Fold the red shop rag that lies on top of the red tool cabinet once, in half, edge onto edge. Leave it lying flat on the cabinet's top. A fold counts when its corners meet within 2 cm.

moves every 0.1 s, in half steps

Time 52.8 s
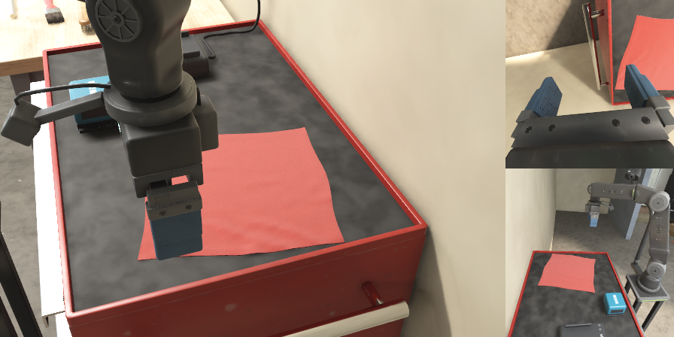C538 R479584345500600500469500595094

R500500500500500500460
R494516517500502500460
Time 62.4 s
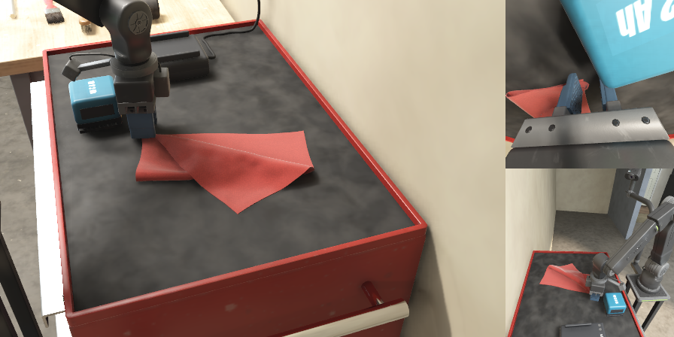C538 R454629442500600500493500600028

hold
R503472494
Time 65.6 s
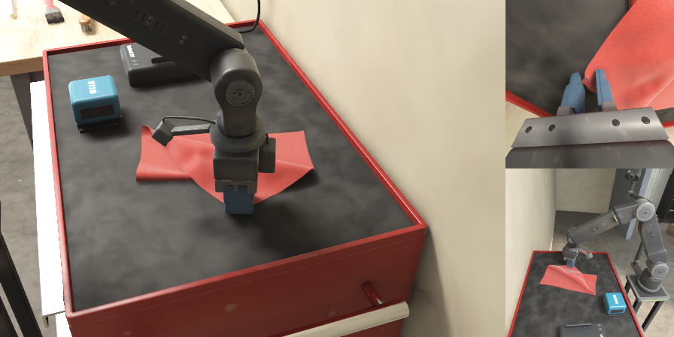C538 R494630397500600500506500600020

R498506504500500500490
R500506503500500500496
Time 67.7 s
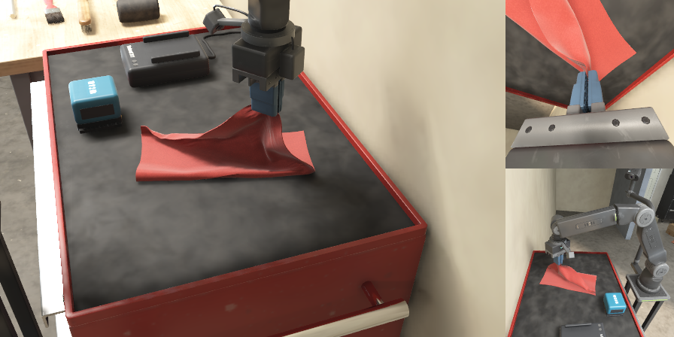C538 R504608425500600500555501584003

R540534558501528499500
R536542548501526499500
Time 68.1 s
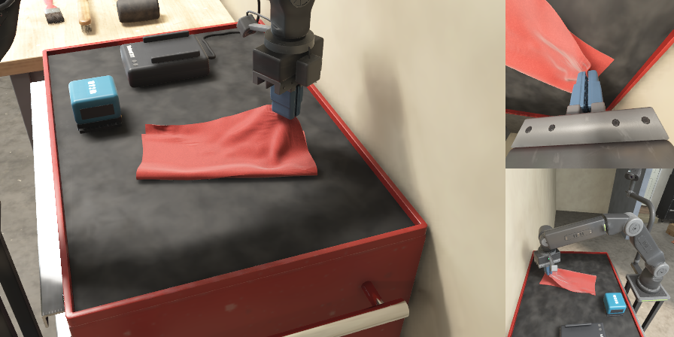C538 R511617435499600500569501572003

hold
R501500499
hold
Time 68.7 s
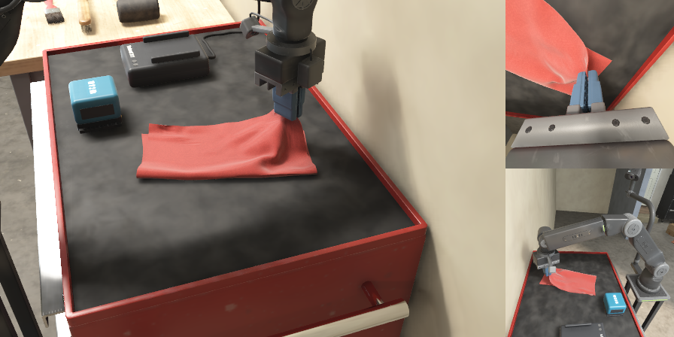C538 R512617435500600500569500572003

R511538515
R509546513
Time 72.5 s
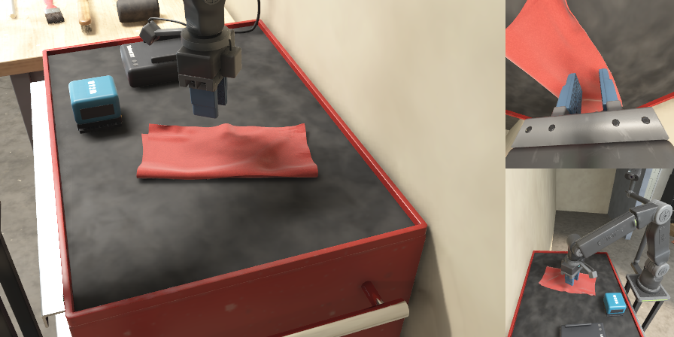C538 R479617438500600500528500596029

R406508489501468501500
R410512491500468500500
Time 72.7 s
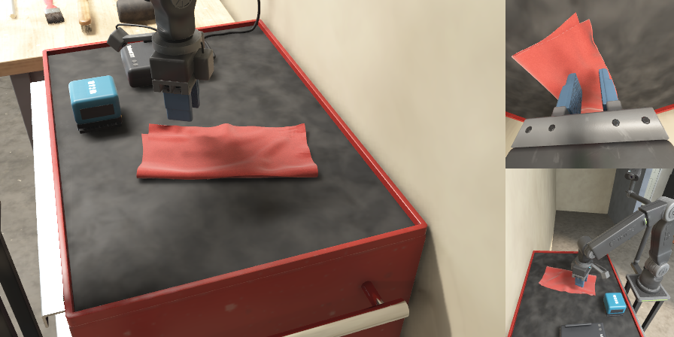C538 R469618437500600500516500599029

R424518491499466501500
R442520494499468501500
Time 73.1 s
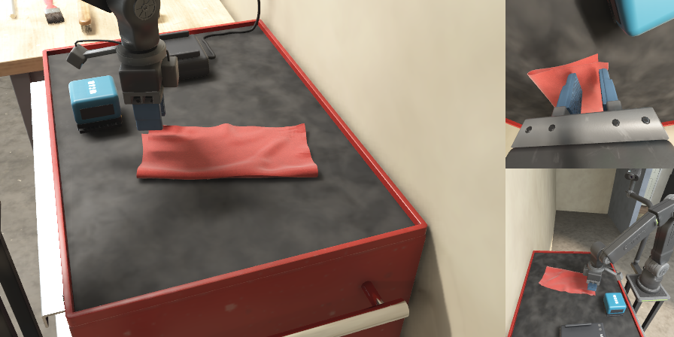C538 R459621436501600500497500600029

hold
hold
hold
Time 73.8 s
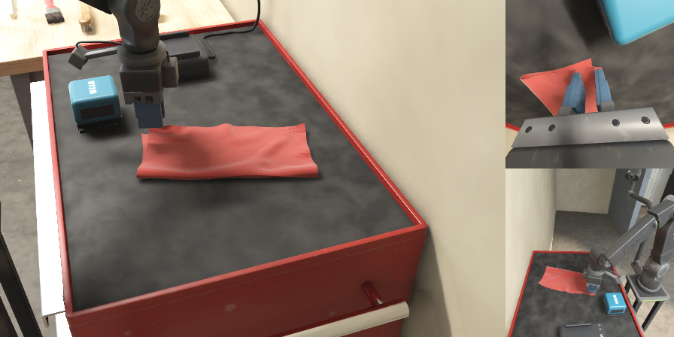C538 R458623439500600500497500600014

R496518520
R497518517
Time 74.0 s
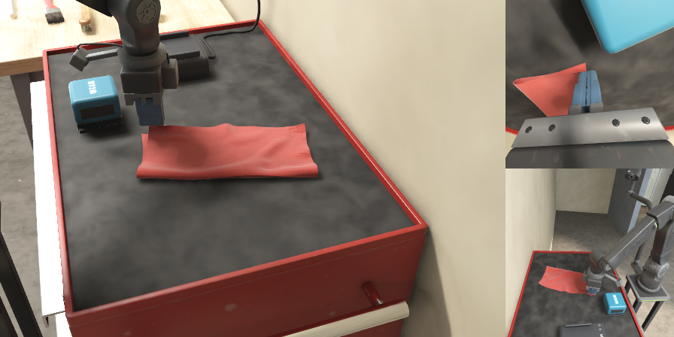C538 R458625441500600500497500600000

R495520513
R495520510
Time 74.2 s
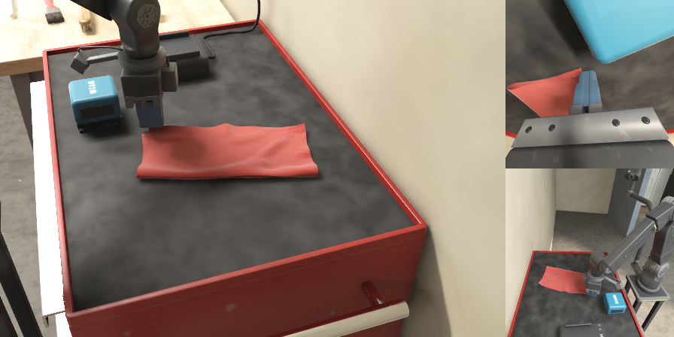C538 R457628442500600500498500600000

R497518506
R497514503
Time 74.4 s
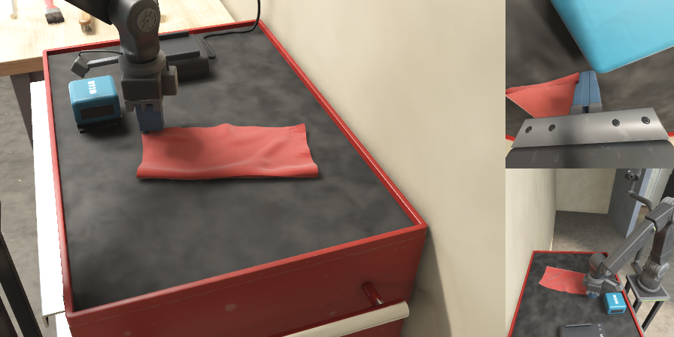C538 R457629443500600500498500600000

R494508500
R492502497
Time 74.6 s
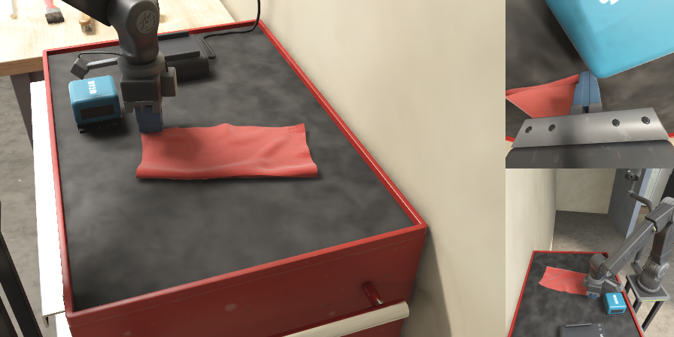C538 R456630443501600500497500600000

R486502494
R483502494
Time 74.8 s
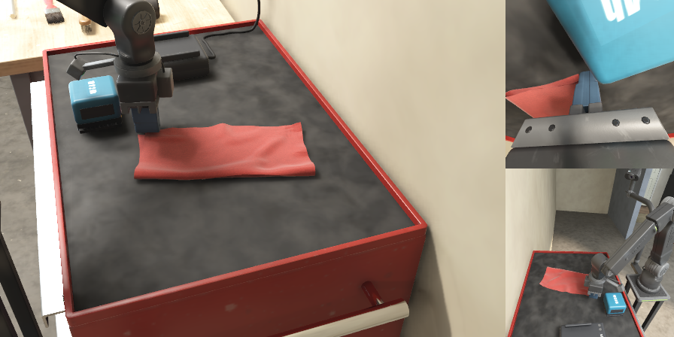C538 R455630442501600500497500600000

R487502495
R494500497
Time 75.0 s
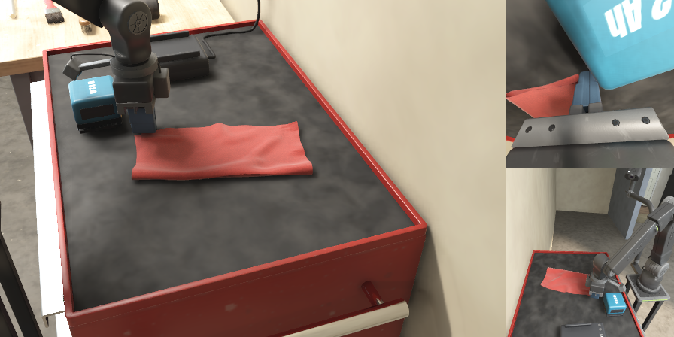C538 R454630442501600500497500600000

R499488496
R502472496
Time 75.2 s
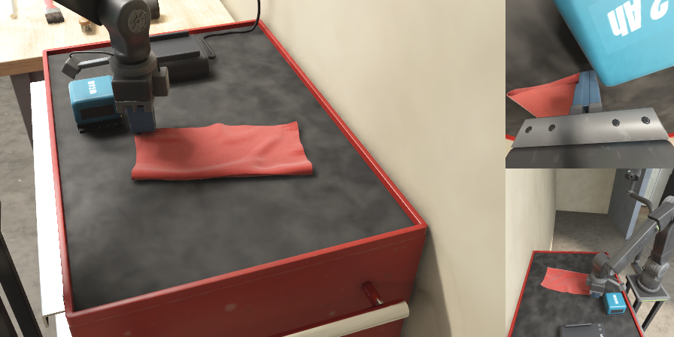C538 R454628441500600500497500600000

R510456488
R515452481
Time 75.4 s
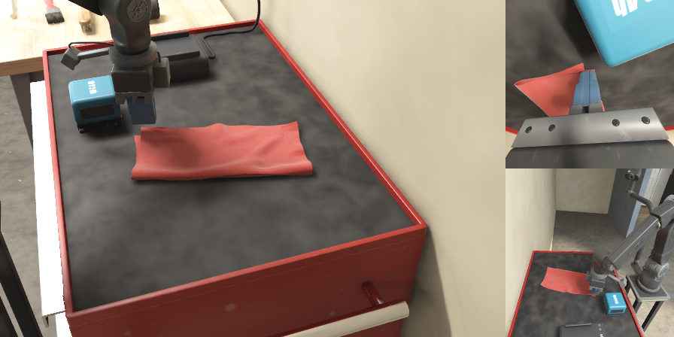C538 R455623440500600500498500600000

R512468486
hold
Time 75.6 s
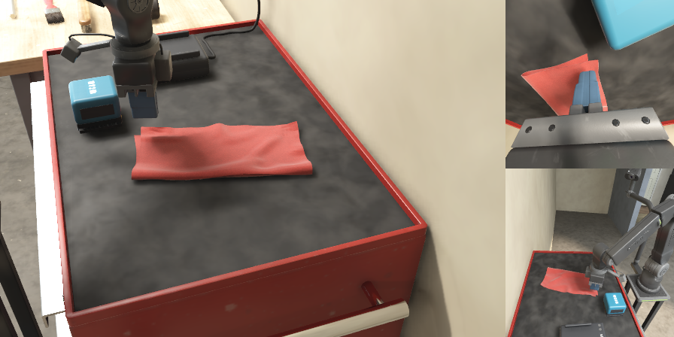C538 R456620439500600500498500600000

hold
R500500500
R500496500
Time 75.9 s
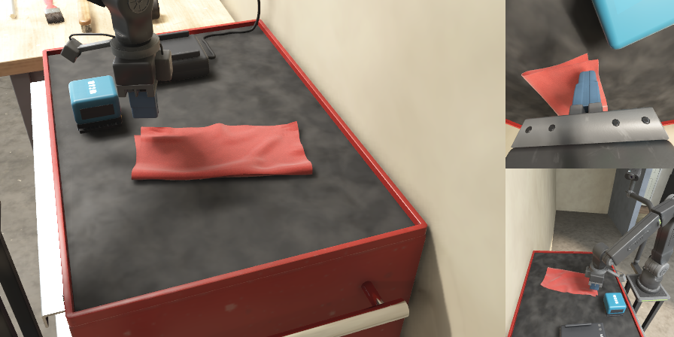C538 R456620439500600500498500600000

R500472500
R499446499500498500540
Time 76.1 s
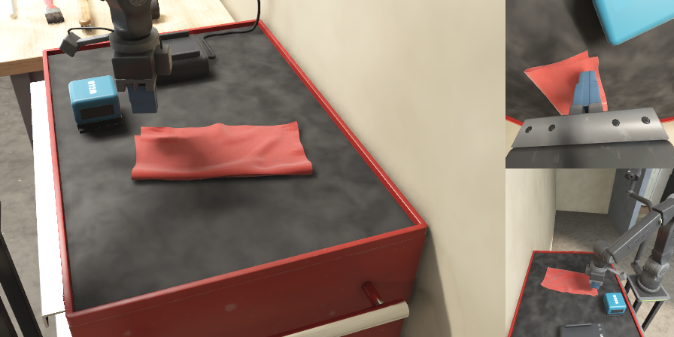C538 R456616439500600500497500600000

R493426495500496500540
R490420493500492500540
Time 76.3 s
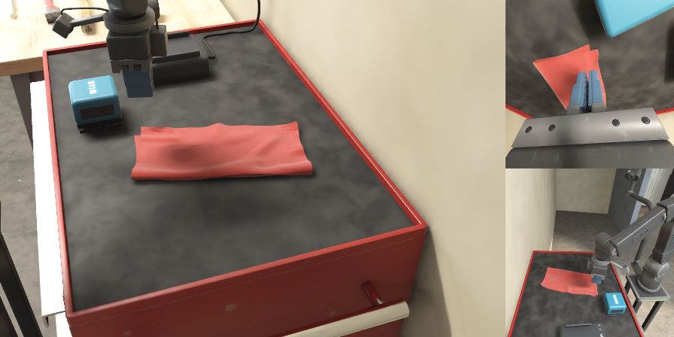C538 R455608438501600500495500600008

R486426491500488500540
R483438488499486501540
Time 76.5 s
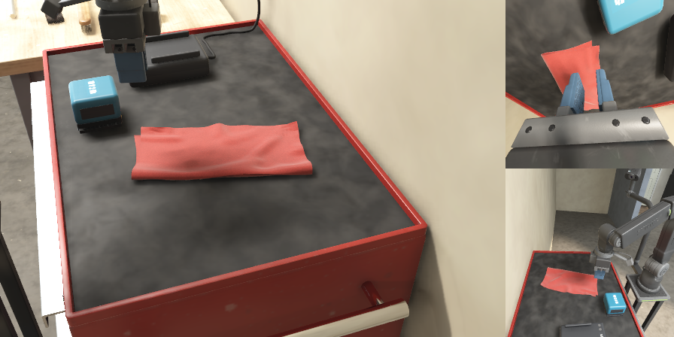C538 R454600437501600500490500600026

R488464492499490501540
R496488498500496500540
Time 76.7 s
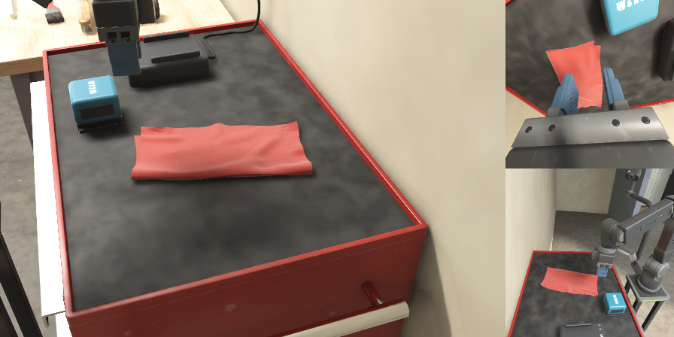C538 R453597436500600500487500599044

R500500500
hold
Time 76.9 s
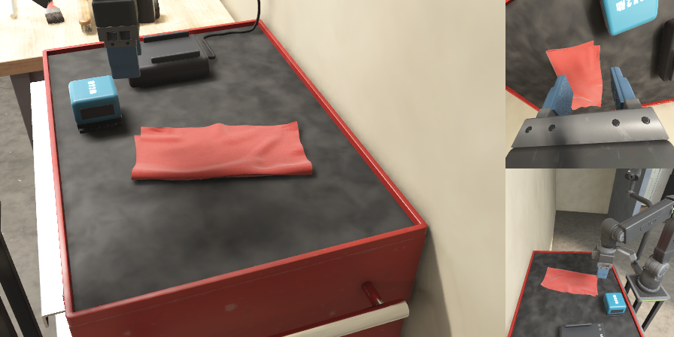C538 R453597436500600500487500599062

hold
hold
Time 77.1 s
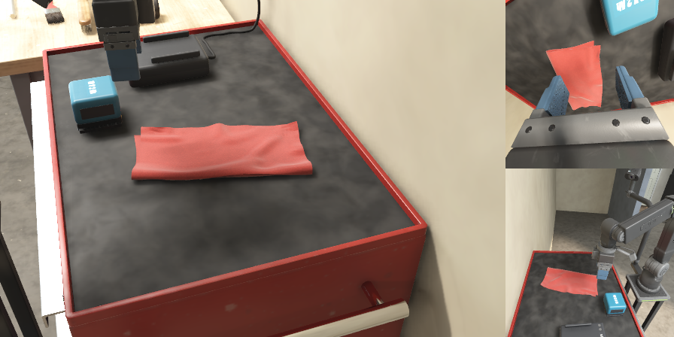C538 R453597436500600500487500599070

hold
hold
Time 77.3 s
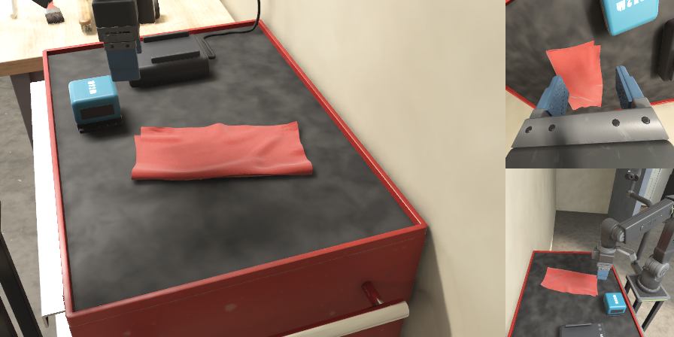C538 R453597436500600500487500599070

hold
hold
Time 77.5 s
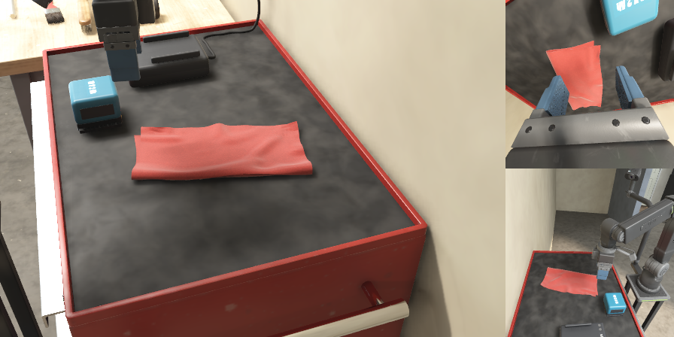C538 R453597436500600500487500599070

hold
hold
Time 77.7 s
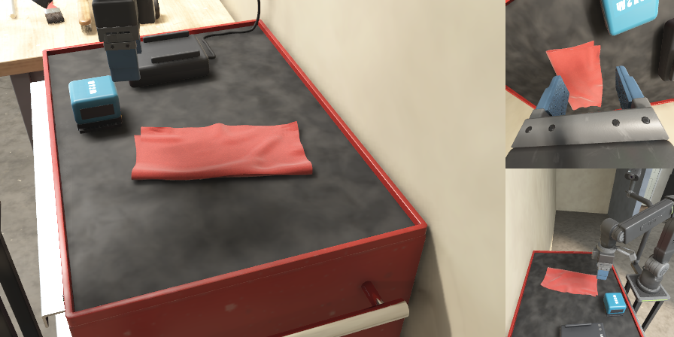C538 R453597436500600500487500599070

done
